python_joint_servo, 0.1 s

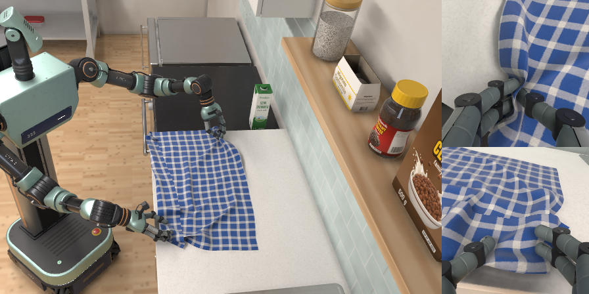R joints 40 -11 75 30 -68 36, 735 -4 929, 61 63 -49, 77 -61 18, 45, tips 0 -32 145, 12 30 146, -12 31 147. L joints 29 53 92 54 -91 67, 588 505 940, 48 -2 -87, -37 -91 -18, 0, tips 0 8 146, 12 -4 148, -12 -4 147. Torso joints 612. Camera 1348 -701 2194, -38 62 -68, 80 59 9
right.servo_j([0.691, -0.199, 1.311, 0.528, -1.185, 0.633])
right.gripper.move(0.045)
right.move_thumb(0.000, -0.032, 0.145)
right.move_index(0.012, 0.030, 0.146)
right.move_middle(-0.012, 0.031, 0.147)
left.servo_j([0.498, 0.923, 1.605, 0.944, -1.581, 1.175])
left.gripper.move(0.000)
left.move_thumb(0.000, 0.008, 0.146)
left.move_index(0.012, -0.004, 0.148)
left.move_middle(-0.012, -0.004, 0.147)
torso.move(0.612)

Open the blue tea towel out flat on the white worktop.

right.servo_j([0.692, -0.199, 1.307, 0.530, -1.184, 0.632])
right.move_thumb(0.000, -0.032, 0.146)
left.servo_j([0.500, 0.926, 1.604, 0.946, -1.582, 1.174])
left.move_thumb(0.000, -0.024, 0.125)
left.move_index(0.012, 0.024, 0.131)
left.move_middle(-0.012, 0.020, 0.133)
